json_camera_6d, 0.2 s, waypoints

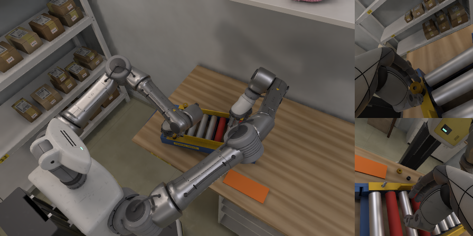R 284 27 1114, 12 58 80, -83 51 -24, 36, tips 14 24 134, 25 77 135, 7 76 135, -11 43 71. L -18 79 1195, 12 58 81, 95 16 -26, 21, tips 15 -31 134, 26 -67 136, 7 -69 135, -11 -44 71. Base. Camera 1103, -12 -58 -80
{"right": {"position": [0.284, 0.027, 1.114], "rotation": [0.551, 0.633, -0.543, -0.825, 0.510, -0.243], "gripper": 0.036, "thumb": [0.014, 0.024, 0.134], "index": [0.025, 0.077, 0.135], "middle": [0.007, 0.076, 0.135], "ring": [-0.011, 0.043, 0.071]}, "left": {"position": [-0.018, 0.079, 1.195], "rotation": [0.280, -0.799, 0.533, 0.952, 0.162, -0.258], "gripper": 0.021, "thumb": [0.015, -0.031, 0.134], "index": [0.026, -0.067, 0.136], "middle": [0.007, -0.069, 0.135], "ring": [-0.011, -0.044, 0.071]}, "base": [0.000, 0.000, 0.000]}

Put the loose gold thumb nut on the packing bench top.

{"right": {"position": [0.284, 0.027, 1.113], "rotation": [0.551, 0.634, -0.542, -0.825, 0.510, -0.243], "gripper": 0.036, "thumb": [0.014, 0.024, 0.134], "index": [0.026, 0.077, 0.135], "middle": [0.007, 0.076, 0.135], "ring": [-0.011, 0.043, 0.070]}, "left": {"position": [-0.018, 0.079, 1.195], "rotation": [-0.063, -0.803, 0.592, 0.991, -0.122, -0.060], "gripper": 0.004, "thumb": [0.018, -0.059, 0.123], "index": [0.023, -0.052, 0.130], "middle": [0.006, -0.055, 0.129], "ring": [-0.011, -0.044, 0.068]}, "base": [0.000, 0.000, 0.000]}
